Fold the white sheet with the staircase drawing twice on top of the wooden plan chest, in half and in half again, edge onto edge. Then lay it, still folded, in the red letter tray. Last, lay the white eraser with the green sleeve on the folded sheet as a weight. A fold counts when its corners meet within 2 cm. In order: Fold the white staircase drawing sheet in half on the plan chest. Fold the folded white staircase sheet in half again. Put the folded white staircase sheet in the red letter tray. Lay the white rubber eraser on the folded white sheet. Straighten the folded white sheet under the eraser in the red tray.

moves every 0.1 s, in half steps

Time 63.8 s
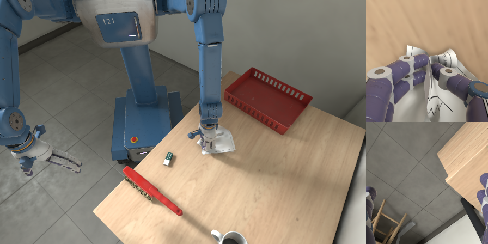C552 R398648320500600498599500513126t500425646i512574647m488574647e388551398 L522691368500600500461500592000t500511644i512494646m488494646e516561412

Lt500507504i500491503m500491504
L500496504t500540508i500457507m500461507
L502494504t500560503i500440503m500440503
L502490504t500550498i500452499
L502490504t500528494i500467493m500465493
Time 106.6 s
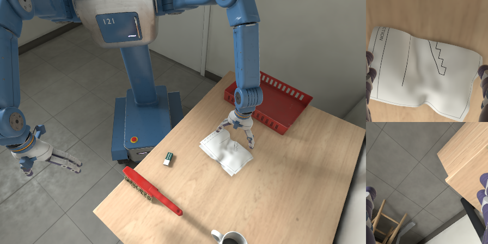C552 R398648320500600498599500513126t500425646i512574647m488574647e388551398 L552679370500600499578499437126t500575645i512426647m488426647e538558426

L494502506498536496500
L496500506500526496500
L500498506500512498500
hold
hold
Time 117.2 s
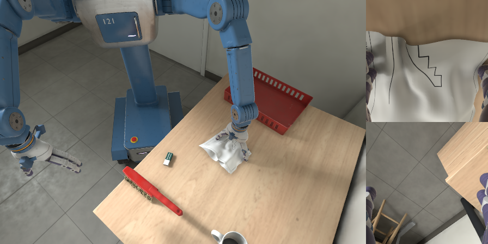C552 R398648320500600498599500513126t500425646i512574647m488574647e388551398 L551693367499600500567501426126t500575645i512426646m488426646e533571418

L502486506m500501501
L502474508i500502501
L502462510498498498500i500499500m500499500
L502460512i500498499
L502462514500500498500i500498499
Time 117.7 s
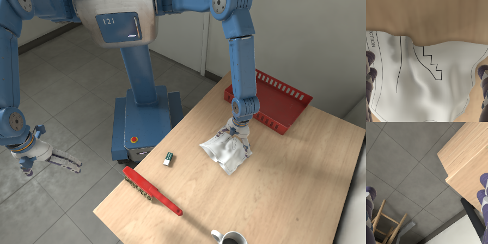C552 R398647320500600498599500513126t500425646i512574647m488574647e388551398 L551686367500600499567499426126t500575645i512427647m488426647e535565421

L502472514
hold
hold
hold
L502494506t500489500i500512500m500512500
L502490508t500488500
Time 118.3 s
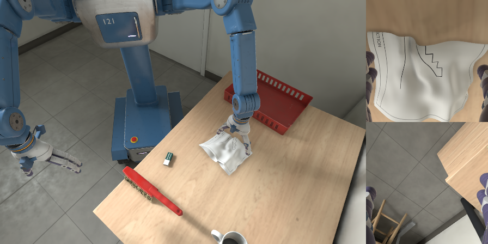C552 R398648320500600498599500513126t500425646i512574647m488574647e388551398 L552684368500600499567499426125t500572646i512430647m488429647e536562423

L504490510t500489500i500511500m500510500
L504490510t500492499i500511499m500510499
L502492508t500494500i500511500m500510500
L502492508t500494500i500512500m500511500
L502492510t500494500i500512500m500511500
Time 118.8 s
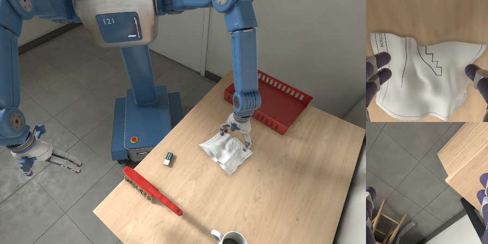C552 R398648320500600498599500513126t500425646i512574647m488574647e388551398 L552682369500600499567499426092t500557646i512449647m488447647e537561424

L502492510t500493500i500512500m500511500
L502492510t500492500i500512500m500511500
Lt500491500i500512500m500511500
L502494508t500491500i500512500m500512500
L502494508t500491500i500506500m500512500
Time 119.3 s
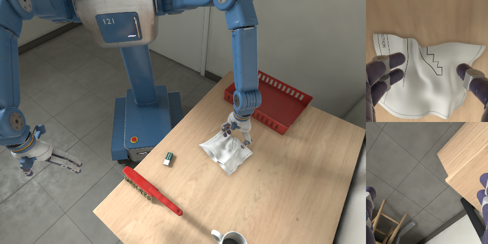C552 R398648320500600498599500513126t500425646i512574647m488574647e388551398 L552681369500600499567499426063t500545646i512467647m488464647e537560425

L502496510t500491500i500505500m500505500
L502496510t500489500i500504500m500505500
L502496510t500488500
Lt500494499i500506499m500508499
L504498510t500496500i500501500m500502500
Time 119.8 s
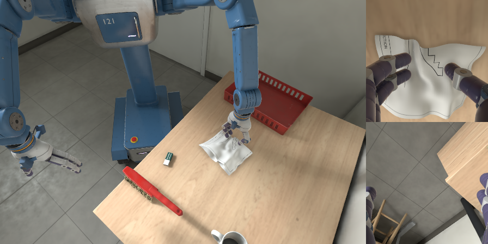C552 R398648320500600498599500513126t500425646i512574647m488574647e388551398 L552681370500600499567499426042t500531646i512473647m488472647e538559425

L504500510t500492498i500506499m500506498
Lt500498500i500498500m500498500
L502500510
L502500510
L502502510
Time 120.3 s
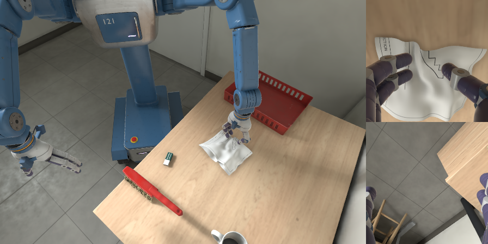C552 R398648320500600498599500513126t500425646i512574647m488574647e388551398 L553682371500600499567499426037t500527645i512473646m488474647e538560426

hold
L502498510
hold
L502496510
L502496510
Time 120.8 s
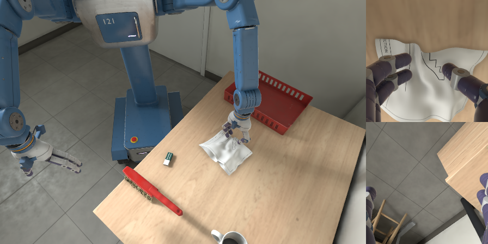C552 R398648320500600498599500513126t500425646i512574647m488574647e388551398 L553682371500600499567499426037t500528645i512473646m488473647e538560426

hold
L502496508
hold
hold
L502508502
L502520498
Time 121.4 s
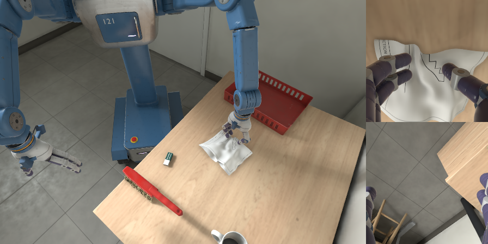C552 R398647320500600498599500513126t500425646i512574647m488574647e388551398 L553684371500600499567499426037t500528645i512473646m488473647e538560425

L502524500498500498500
L504522502496500496500
L504520504
L502518506500498500500
L502518506502498502500
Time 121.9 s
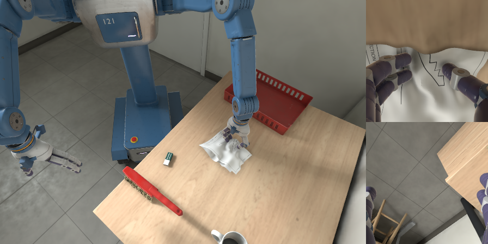C552 R398647320500600498599500513126t500425646i512574647m488574647e388551398 L553690370501600498567498426037t500528645i512473646m488473647e537565422

L502516506504500502500
L500512506
L500510506502500500500
L502508506
hold
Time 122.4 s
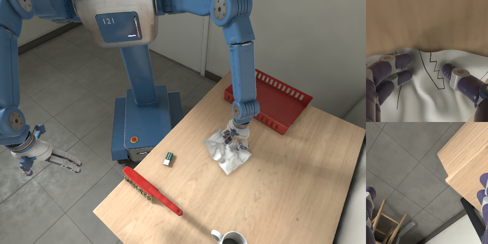C552 R398647320500600498599500513126t500425646i512574647m488574647e388551398 L553693370500600500567500426037t500527645i512473646m488474646e536569420

Li500500501
L502504508t500501501
Lm500499501
Lt500502501
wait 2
Lt500499500i500501500m500500501
Lt500495500i500505500m500505500
hold
L504504508t500495500i500505500m500505500
Lt500494500i500505500m500505500
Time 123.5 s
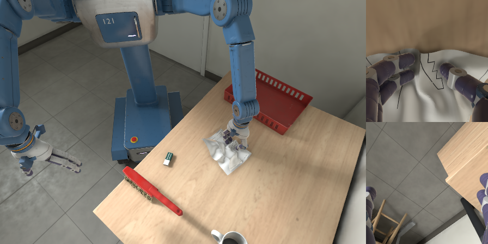C552 R397647320500600498599500513126t500425646i512574647m488574647e388551398 L553693370500600500567500426030t500524646i512477647m488477647e536569420

Lt500494500i500505500m500505500
Lt500494500i500505500m500505500
Lt500493499i500505500m500505500
Lt500493499i500505500m500505500
Lt500498499i500506500m500506500
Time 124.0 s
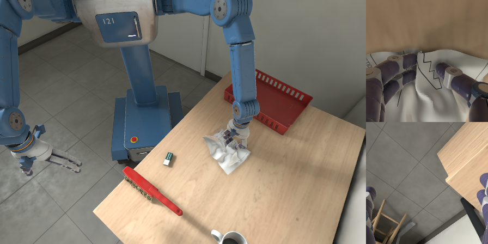C552 R397647320500600498599500513126t500425646i512574647m488574647e388551398 L553693370500600500567500426022t500520646i512481647m488480647e536569420

Lm500501499
Li500507499
Lt500495499i500503499m500503499
Lt500492497i500505498m500506499
Lt500489496i500507497m500508498
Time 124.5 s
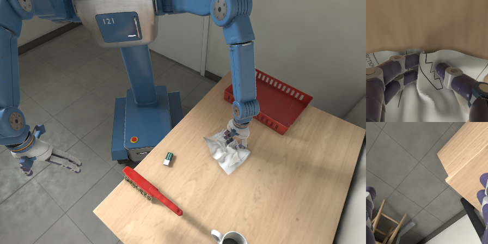C552 R398647320500600498599500513126t500425646i512574647m488574647e388551398 L553693370500600500567500426019t500519646i512485646m488482646e536569420

Lt500488496i500507498m500508498
L502500508
L502498508
L502496508t500491497
L502492508i500505499
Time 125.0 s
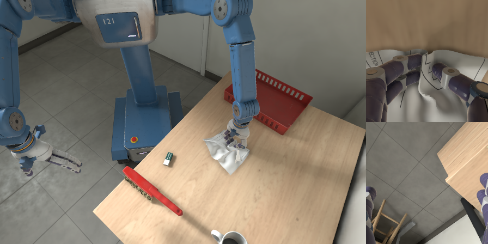C552 R398648320500600498599500513126t500425646i512574647m488574647e388551398 L553693370500600500567500426009t500513644i512489645m488486645e536569420

L502488508t500492497m500505499
L502486506i500503499m500505499
L502484506t500495498i500503499
L502482508
L502480508i500503499m500504499
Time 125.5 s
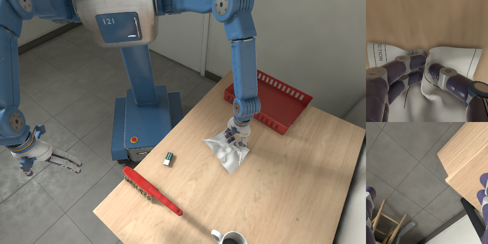C552 R398648320500600498599500513126t500425646i512574647m488574647e388551398 L553689370500600500567500426004t500511643i512491645m488488645e537566422

L502480506t500495498
L500478506m500504499
L500478508i500503499
L502476508
L502476508
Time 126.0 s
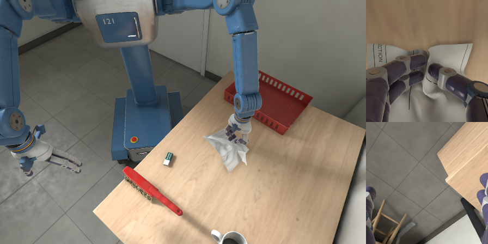C552 R398648320500600498599500513126t500425646i512574647m488574647e388551398 L553684370500600500567500426002t500510643i512491645m488489645e538563424

L502476506
L502478506
L502478508i500503499
L500478508
L500480508
